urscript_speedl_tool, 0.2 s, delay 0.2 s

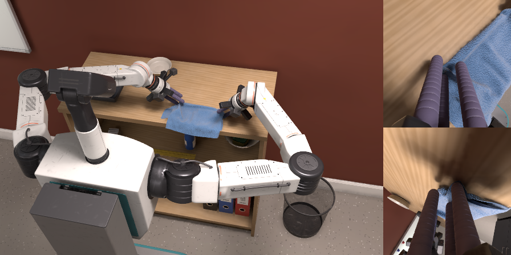R 57 1324 1237, -46 79 40, 59 61 -52, 24. L -129 1322 1311, 60 78 16, 60 -31 -74, 25. Camera 1731, -4 75 66, 100 6 0

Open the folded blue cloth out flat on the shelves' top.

speedl(in_tool([0.000, 0.000, 0.000, 0.00, 0.00, 0.00]), a=5) # right
rq_move(201) # right
speedl(in_tool([-0.012, -0.003, -0.003, 0.00, 0.00, 0.00]), a=5) # left
rq_move(201) # left
